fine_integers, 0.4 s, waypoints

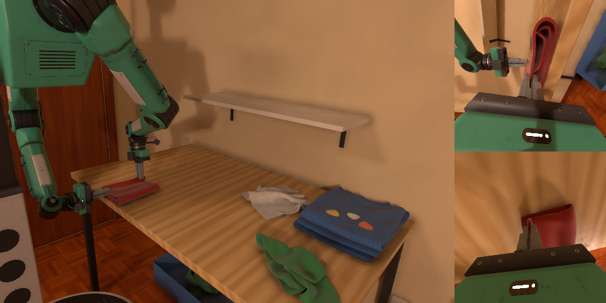R 420 147 41, -6 -15 -99, 3 -99 15, 5. L 253 122 28, 100 2 -4, -4 1 -100, 5. Base. Camera -230 -973 584, 70 64 -32, 69 -72 4
41970,14741,4102,29877,391,-931,451,25320,12223,2778,-12456,12281,-11687,467,0,0,0

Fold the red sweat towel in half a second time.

42075,14819,4006,29900,404,-1067,2208,25376,12236,2932,-12472,12269,-11707,1967,0,-23,1
